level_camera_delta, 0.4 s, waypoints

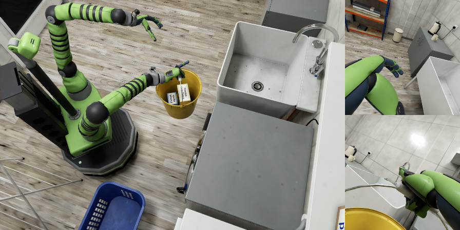R 18 1312 875, 67 73 15, 71 -68 16, 0, tips 61 117 89, 22 33 61, 5 36 55. L -142 1151 1086, 69 67 -29, -18 -23 -96, 118, tips 15 27 141, 23 -110 144, 6 -110 144. Camera 2249, -4 90 43, 100 5 0

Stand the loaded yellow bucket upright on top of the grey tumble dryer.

R508384455500511495500t501500500i500503497m500503499 L500500500500500500500
